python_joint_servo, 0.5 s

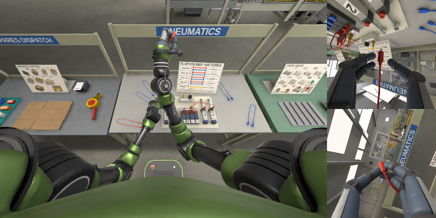R joints -35 19 121 -89 -25 -148, 628 -34 676, 94 -33 12, -2 -39 -92, 0, tips 0 -8 143, 12 14 147, -12 3 144. L joints -26 -4 102 -43 -45 -66, 591 2 205, 65 -53 -54, 64 77 1, 26, tips 0 22 145, 12 -21 147, -12 -21 147. Torso joints 798. Base. Head 0 60. Camera 99 1 937, 50 0 -87, 0 -100 0
right.servo_j([-0.605, 0.331, 2.107, -1.546, -0.430, -2.575])
right.gripper.move(0.000)
right.move_thumb(0.000, -0.008, 0.143)
right.move_index(0.012, 0.014, 0.147)
right.move_middle(-0.012, 0.003, 0.144)
left.servo_j([-0.453, -0.072, 1.788, -0.749, -0.777, -1.144])
left.gripper.move(0.026)
left.move_thumb(0.000, 0.022, 0.145)
left.move_index(0.012, -0.021, 0.147)
left.move_middle(-0.012, -0.021, 0.147)
torso.move(0.798)
base.move(0.000, 0.000, 0.000)
head.move(0.002, 1.046)

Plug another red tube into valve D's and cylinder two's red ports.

right.move_thumb(0.000, 0.004, 0.137)
right.move_index(0.012, -0.001, 0.141)
right.move_middle(-0.012, -0.005, 0.141)
left.servo_j([-0.457, -0.062, 1.760, -0.765, -0.758, -1.120])
left.move_middle(-0.012, -0.021, 0.146)
